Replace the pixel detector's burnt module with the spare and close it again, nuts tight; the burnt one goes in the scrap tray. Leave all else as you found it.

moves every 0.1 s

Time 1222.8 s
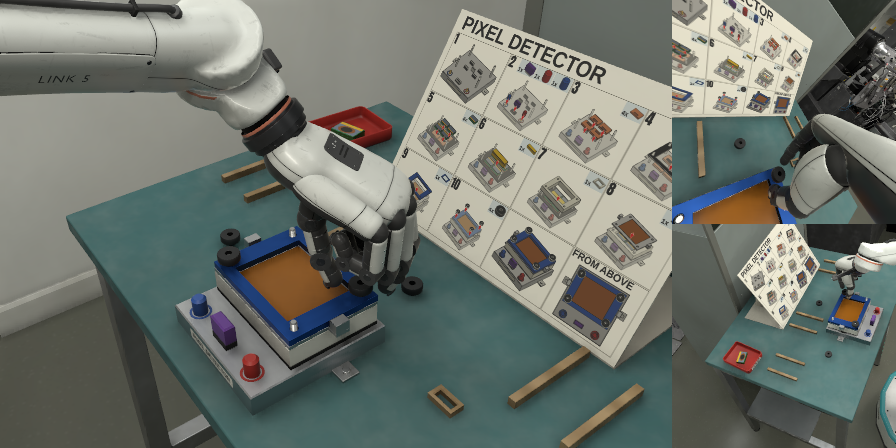C536 R505626402499600498599501488022t521536677i521597678m509562605r486557594l470555584e399540331

R499498499502469499500
R500499498502474499500
R500499498502476499500
R500498499501477499500
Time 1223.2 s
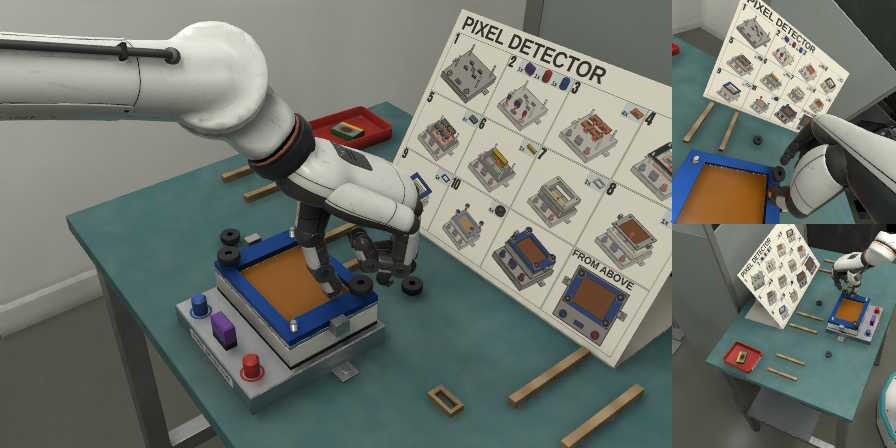C536 R505626402499600499596501528022t521536677i521597678m509562605r486557594l470555584e393540327

R500499499501479500500
R501500499501479500500
R501499499501478500500
R501499499501479501500
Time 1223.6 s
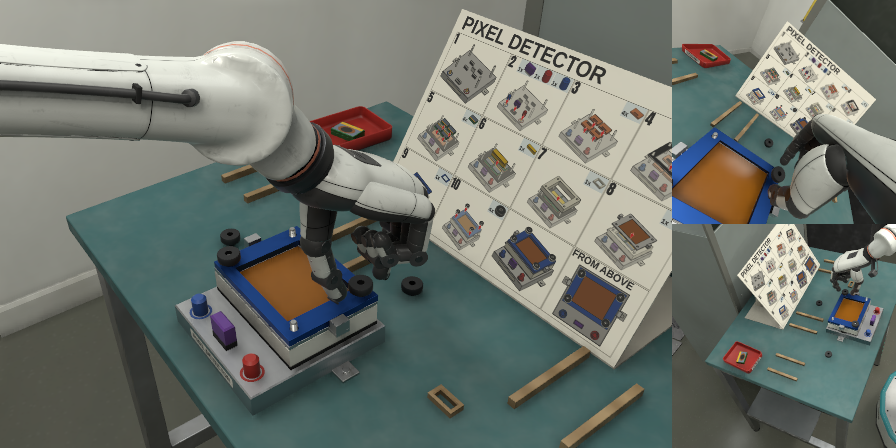C536 R505626402501600498581500558022t521536677i521597678m509562605r486557594l470555584e393540328

R501500499501478501500
R500500500501477501500
R500500500501476501500
R500499500501475500500
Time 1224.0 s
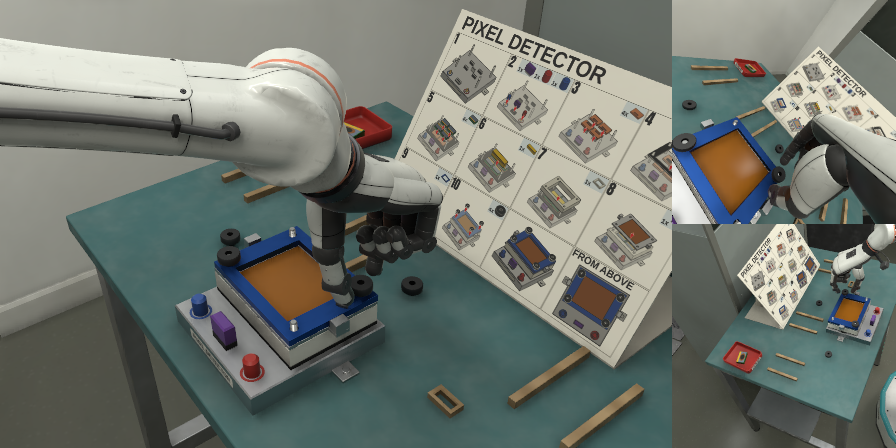C536 R505626402501600498553501585022t521536677i521597678m509562605r486557594l470555584e399540331

R500500499501472501500
R500500499501468501500
R501500499500466501500
R500500499500462502500
